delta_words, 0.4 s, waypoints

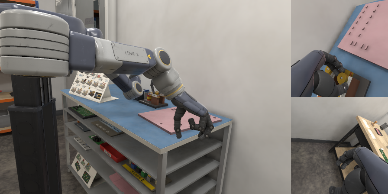R 143 253 554, 1 100 -1, 100 -1 -3, 49, tips 15 14 125, 24 79 126, 6 78 125, -10 40 66, -21 40 60. L 91 316 1382, 1 100 0, -100 1 -8, 24, tips 17 -28 124, 24 -66 125, 6 -67 125, -9 -41 58, -22 -40 52. Base. Camera 428, 1 25 97, 100 -4 0

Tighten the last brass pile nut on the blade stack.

R right 0 cw 1 open 1t500500500m500499500r500500500l499500499 L up 1 near 2 ccw 54 open 12t499507500i500495501m500497500r500501507l501501505 B500500500
